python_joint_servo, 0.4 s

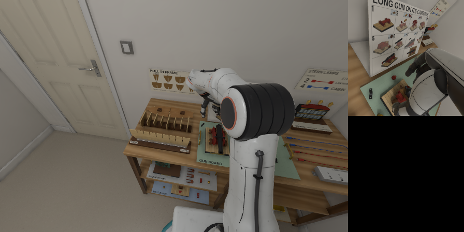R joints -14 25 92 -64 77 78, 678 19 950, -2 -2 -100, 39 -92 1, 55, tips 22 13 177, 22 118 178, 9 62 106, -14 57 94, -30 56 84. Torso joints 467. Base. Camera 23 168 1538, 71 9 -70, 13 -99 0
arm.servo_j([-0.245, 0.433, 1.607, -1.109, 1.337, 1.358])
arm.gripper.move(0.055)
arm.move_thumb(0.022, 0.013, 0.177)
arm.move_index(0.022, 0.118, 0.178)
arm.move_middle(0.009, 0.062, 0.106)
arm.move_ring(-0.014, 0.057, 0.094)
arm.move_little(-0.030, 0.056, 0.084)
torso.move(0.467)
base.move(0.000, 0.000, 0.000)

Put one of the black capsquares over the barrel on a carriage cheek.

arm.servo_j([-0.210, 0.462, 1.778, -1.085, 0.785, 1.367])
arm.gripper.move(0.033)
arm.move_thumb(0.022, 0.028, 0.161)
arm.move_index(0.023, 0.101, 0.158)
arm.move_ring(-0.014, 0.057, 0.093)
